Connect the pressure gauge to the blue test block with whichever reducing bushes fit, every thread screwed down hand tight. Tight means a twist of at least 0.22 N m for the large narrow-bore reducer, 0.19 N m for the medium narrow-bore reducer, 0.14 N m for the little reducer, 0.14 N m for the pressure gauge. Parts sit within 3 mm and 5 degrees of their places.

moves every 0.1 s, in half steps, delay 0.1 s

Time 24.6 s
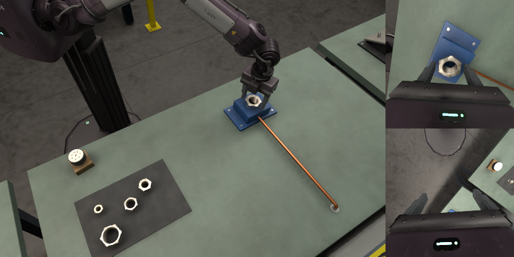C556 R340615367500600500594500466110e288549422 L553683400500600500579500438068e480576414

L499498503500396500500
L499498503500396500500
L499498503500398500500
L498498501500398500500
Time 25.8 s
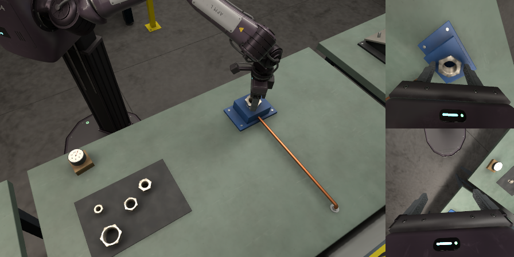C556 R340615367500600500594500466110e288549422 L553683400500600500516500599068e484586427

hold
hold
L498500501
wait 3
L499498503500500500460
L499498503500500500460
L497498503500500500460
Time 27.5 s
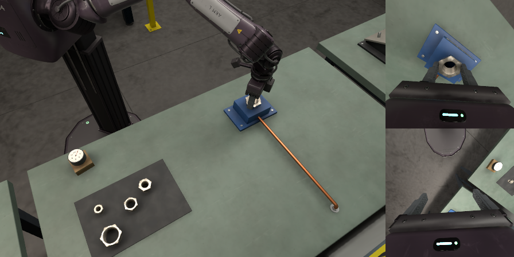C556 R340615367500600500594500466110e288549422 L553684401500600500557500582052e483583424

L499498503500604500500
L499498503500604500500
L499498503500602500500
L499498503500602500500
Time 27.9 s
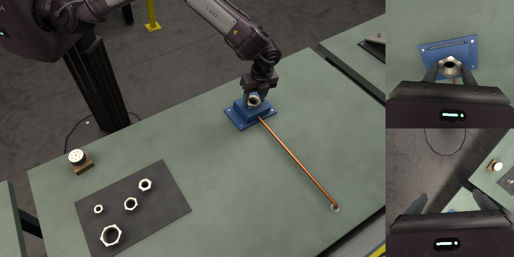C556 R340615367500600500594500466110e288549422 L553684401501600500599499516052e481579420

L499498503500604500500
L499496503501604502500
L499496503501602502500
L499496503501602502500
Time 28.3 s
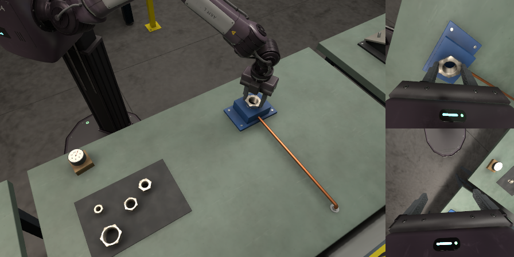C556 R340615367500600500594500466110e288549422 L553684401501600500585499448052e480577415

L499496503501604502500e497506465
L499496503502604499500
L499496503502602499500
L499496503502604499500
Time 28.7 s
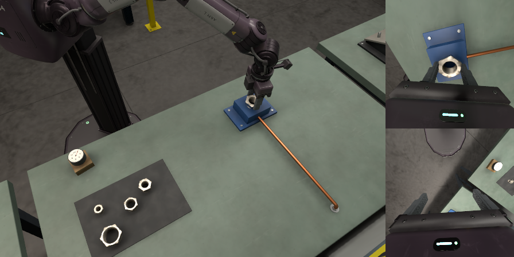C556 R340614367500600500594500466110e288549422 L553684400500600499522499402052e479577409

L499496503502604499500
L499496503502602499500
L499496503502604499500
L499496503502604499500
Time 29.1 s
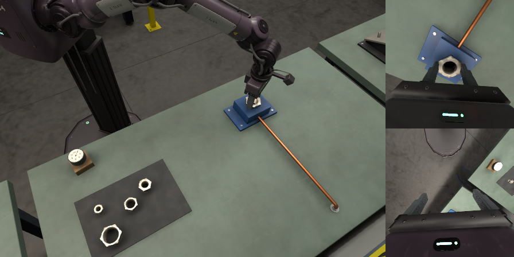C556 R340614367500600500594500466110e288549422 L553684400500600499445499417052e479579404

L499496503502602499500
L499496503501602497500
L499496503501604497500
L499496503501604497500
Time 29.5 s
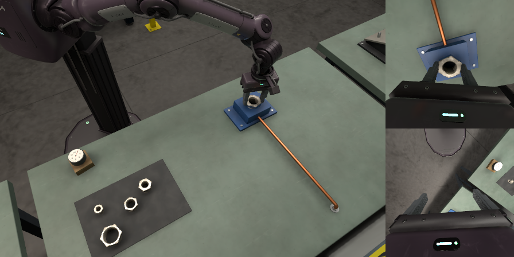C556 R340615367500600500594500466110e288549422 L553684400499600499402499482052e480584399

L499496503501602497500
L499496503499578498500
L499496503499536498500
L499496503499510498500
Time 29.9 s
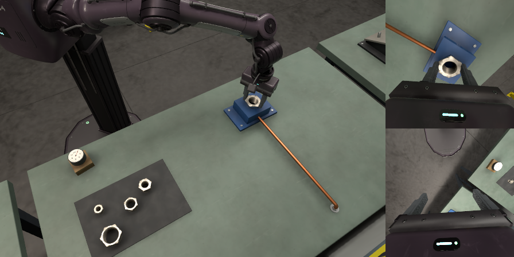C556 R340615367500600500594500466110e288549422 L553684400499600500420500560052e480589395

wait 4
L499494503
hold
hold
L499494503499498498516
